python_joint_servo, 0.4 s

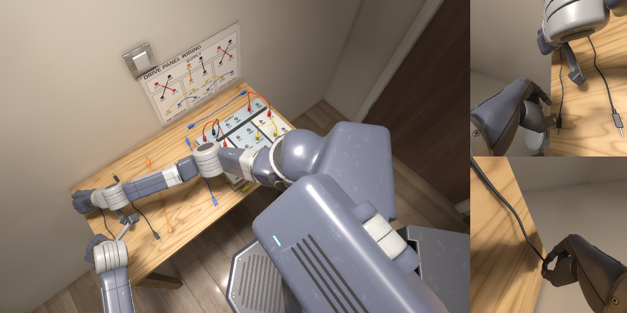R joints 12 58 -64 47 10 -39 -9, 753 -139 34, 49 -51 -71, 73 68 1, 0, tips 14 35 124, 18 56 126, 7 44 67, -10 40 59, -21 40 54. L joints 19 70 -82 81 42 -73 48, 572 22 83, -4 7 -100, -97 25 6, 11, tips 15 -29 125, 15 -65 125, 7 -44 74, -10 -40 66, -21 -39 60. Torso joints 554. Base. Camera 154 71 957, 11 -44 -89, -98 -18 -3
right.servo_j([0.212, 1.007, -1.118, 0.827, 0.179, -0.689, -0.151])
right.gripper.move(0.000)
right.move_thumb(0.014, 0.035, 0.124)
right.move_index(0.018, 0.056, 0.126)
right.move_middle(0.007, 0.044, 0.067)
right.move_ring(-0.010, 0.040, 0.059)
right.move_little(-0.021, 0.040, 0.054)
left.servo_j([0.326, 1.227, -1.440, 1.418, 0.740, -1.276, 0.839])
left.gripper.move(0.011)
left.move_thumb(0.015, -0.029, 0.125)
left.move_index(0.015, -0.065, 0.125)
left.move_middle(0.007, -0.044, 0.074)
left.move_ring(-0.010, -0.040, 0.066)
left.move_little(-0.021, -0.039, 0.060)
torso.move(0.554)
base.move(0.000, 0.000, 0.000)

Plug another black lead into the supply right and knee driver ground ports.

right.servo_j([0.306, 1.011, -1.023, 0.962, 0.396, -0.905, -0.178])
right.move_thumb(0.019, 0.048, 0.121)
right.move_index(0.018, 0.044, 0.122)
right.move_middle(0.007, 0.044, 0.064)
right.move_ring(-0.010, 0.042, 0.056)
right.move_little(-0.021, 0.042, 0.051)
left.servo_j([0.181, 1.269, -1.523, 1.349, 0.629, -1.424, 0.933])
left.gripper.move(0.010)
left.move_thumb(0.015, -0.029, 0.124)
